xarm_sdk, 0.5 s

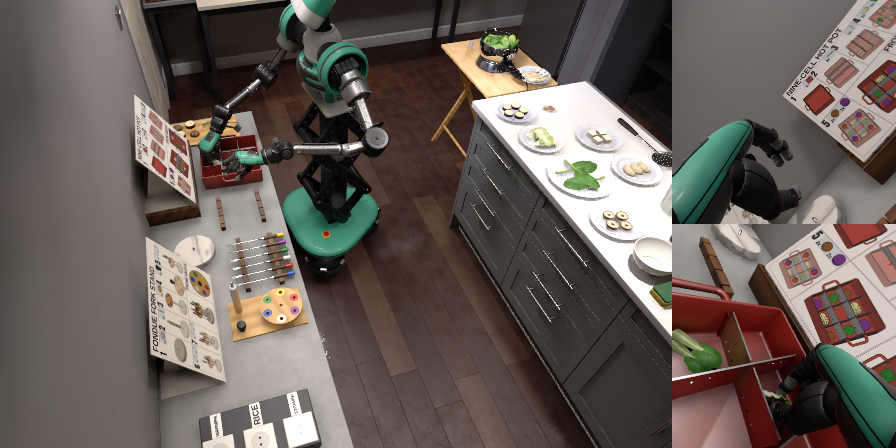R 557 15 40, 8 4 -100, 87 49 9, 0, tips 14 34 124, 16 52 126, 6 44 66, -10 42 59, -21 41 53. L 541 348 234, 67 0 -74, -70 34 -63, 31, tips 15 -24 124, 23 -70 125, 6 -70 125, -10 -40 66, -22 -38 59. Base. Camera 768 1719 1435, -29 -61 -74, -90 43 0
right.set_servo_cartesian([557.2, 15.4, 40.1, 174.9, 0.0, 119.6])
right.set_gripper_position(0)
right.move_thumb(14.4, 34.4, 124.4)
right.move_index(16.5, 52.3, 125.7)
right.move_middle(6.4, 43.8, 65.9)
right.move_ring(-9.8, 42.2, 59.0)
right.move_little(-21.3, 41.1, 53.1)
left.set_servo_cartesian([541.1, 347.9, 233.6, -139.8, 13.4, -104.9])
left.set_gripper_position(273)
left.move_thumb(15.0, -24.0, 124.3)
left.move_index(23.4, -69.8, 125.2)
left.move_middle(6.4, -70.0, 125.3)
left.move_ring(-9.7, -40.4, 66.2)
left.move_little(-21.5, -38.5, 59.0)
base.move(0.0, 0.0, 0.0)

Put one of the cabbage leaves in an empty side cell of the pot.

right.set_servo_cartesian([557.1, 15.2, 40.1, 174.9, 0.0, 119.6])
right.set_gripper_position(74)
right.move_thumb(15.1, 29.6, 124.3)
right.move_index(15.4, 62.7, 125.6)
right.move_middle(6.4, 43.8, 67.9)
right.move_ring(-9.8, 42.2, 61.0)
right.move_little(-21.3, 40.0, 55.1)
left.set_servo_cartesian([541.0, 347.8, 233.6, -139.8, 13.4, -104.9])
left.set_gripper_position(276)
left.move_thumb(15.0, -24.2, 124.3)
left.move_index(23.4, -69.6, 125.2)
left.move_middle(6.4, -69.3, 125.2)
left.move_ring(-9.8, -40.5, 65.7)
left.move_little(-21.3, -38.5, 59.1)
